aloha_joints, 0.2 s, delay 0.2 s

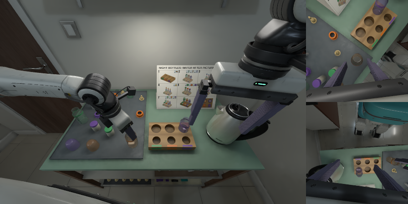R joints 114 38 -86 116 -64 98 -100, 350 -128 309, 0 0 -100, 0 100 0, 128. L joints 100 56 -102 134 -96 77 46, 360 176 147, 14 -9 -99, -53 -85 0, 74. Torso joints 384. Base. Head 12 44. Camera 151 17 557, 70 15 -69, 21 -98 0
[1.738, 0.976, -1.777, 2.337, -1.674, 1.336, 0.809, 0.58, 1.997, 0.662, -1.499, 2.018, -1.118, 1.717, -1.739, 1.00, 0.384, 0.000, 0.000, 0.000, 0.208, 0.768]

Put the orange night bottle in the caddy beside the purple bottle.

[1.691, 0.961, -1.802, 2.326, -1.738, 1.309, 0.823, 0.58, 1.997, 0.661, -1.499, 2.018, -1.118, 1.717, -1.738, 1.00, 0.384, 0.000, 0.000, 0.000, 0.206, 0.767]
